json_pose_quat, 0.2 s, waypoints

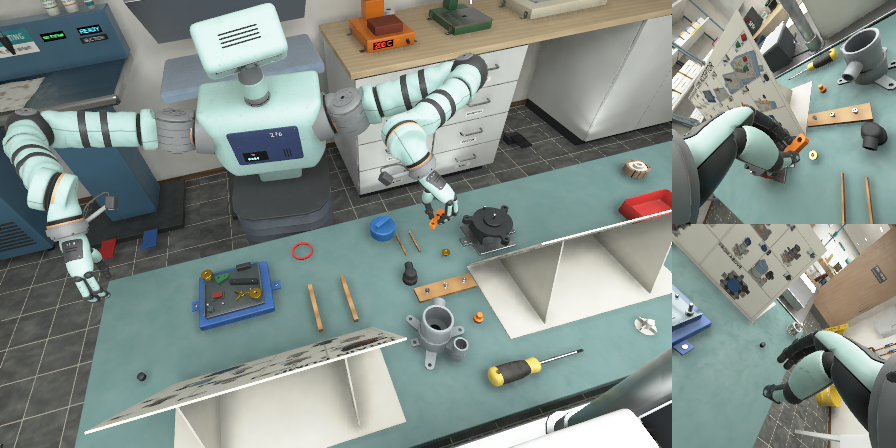R 528 -317 154, 0 0 -100, 99 17 0, 35, tips 12 16 105, 18 63 105, 3 63 106. L 436 389 132, 0 1 -100, -62 -79 -1, 9, tips 13 -29 104, 18 -51 105, 3 -51 105. Base. Camera 973 164 738, -67 0 -74, 9 99 -8
{"right": {"position": [0.528, -0.317, 0.154], "rotation": [0.000, -0.645, -0.764, 0.002], "gripper": 0.035, "thumb": [0.012, 0.016, 0.105], "index": [0.018, 0.063, 0.105], "middle": [0.003, 0.063, 0.106]}, "left": {"position": [0.436, 0.389, 0.132], "rotation": [0.003, -0.945, 0.328, 0.001], "gripper": 0.009, "thumb": [0.013, -0.029, 0.104], "index": [0.018, -0.051, 0.105], "middle": [0.003, -0.051, 0.105]}, "base": [0.000, 0.000, 0.000]}

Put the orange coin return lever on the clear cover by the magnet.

{"right": {"rotation": [0.001, -0.645, -0.764, 0.001], "thumb": [0.013, 0.015, 0.105], "middle": [0.003, 0.064, 0.106]}, "left": {"position": [0.446, 0.339, 0.133], "rotation": [-0.001, -0.925, 0.379, -0.001], "gripper": 0.000, "thumb": [0.014, -0.044, 0.099], "index": [0.017, -0.040, 0.101], "middle": [0.003, -0.046, 0.103]}}
